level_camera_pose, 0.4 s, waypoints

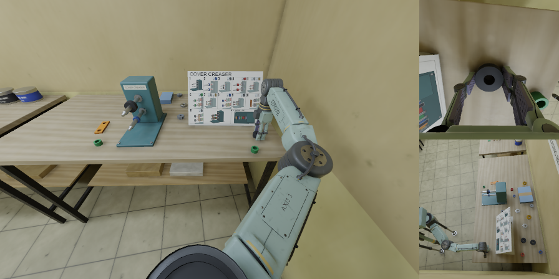R 260 455 590, 0 100 0, 10 0 -100, 52. Base. Head -12 40. Camera 475, 0 64 76, 100 0 0
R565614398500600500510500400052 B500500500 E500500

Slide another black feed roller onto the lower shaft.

R563603397501600501510500400042
